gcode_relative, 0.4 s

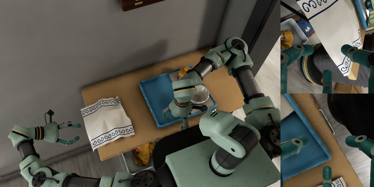R 302 -23 108, 0 0 -100, -50 86 0, 73, tips 0 -45 147, 38 22 146, -38 22 146. L 464 431 20, 0 -86 -51, 0 -51 86, 56, tips 0 36 147, 31 -18 146, -31 -18 146. Base. Camera -74 246 1006, 53 -15 -84, -35 -94 -5

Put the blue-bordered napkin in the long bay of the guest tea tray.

T1 G91 G1 X0.0 Y0.0 Z0.0 A0.0 B0.0 C0.0 S73.5
T2 G91 G1 X1.4 Y-3.8 Z-7.7 A-2.7 B-0.2 C0.0 S54.7
T2 M100 (thumb) 0.0 -1.1 0.0
T2 M100 (middle) 1.2 0.0 0.1
